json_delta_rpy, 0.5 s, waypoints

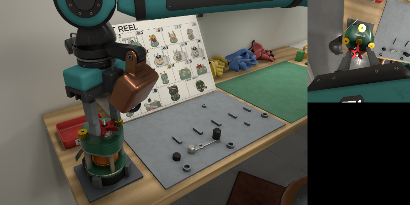R 783 332 154, 0 0 -100, -28 -96 0, 46. Camera 578 667 409, 26 -83 -49, -96 -29 -2

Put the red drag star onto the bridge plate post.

{"arm": {"position": {"x": -4.2, "y": 4.5, "z": -1.2}, "rotation": {"roll": 0.1, "pitch": -0.1, "yaw": -70.9}, "grip": 0.36}}
